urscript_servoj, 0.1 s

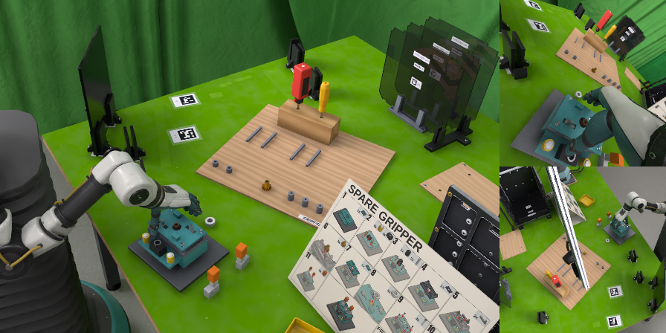R joints 4 10 124 24 -91 -17, 425 -213 110, 0 0 -100, 89 46 0, 96, tips 15 -9 124, 21 103 125, 4 103 126, -13 104 121, -28 103 103. Torso joints 355. Base. Camera 262 -1132 1088, 28 70 -66, 94 -34 3
servoj([0.0750, 0.1740, 2.1698, 0.4266, -1.5850, -0.2929])
rq_move(0)
set_thumb([0.015, -0.009, 0.124])
set_index([0.021, 0.103, 0.125])
set_middle([0.004, 0.103, 0.126])
set_ring([-0.013, 0.104, 0.121])
set_little([-0.028, 0.103, 0.103])
set_torso([0.355])
set_base([0.000, 0.000, 0.0000])

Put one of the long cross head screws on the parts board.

servoj([0.0722, 0.1691, 2.1596, 0.4221, -1.5742, -0.3003])
rq_move(1)
set_index([0.021, 0.103, 0.126])
set_middle([0.004, 0.103, 0.125])
set_base([0.000, 0.000, -0.0007])
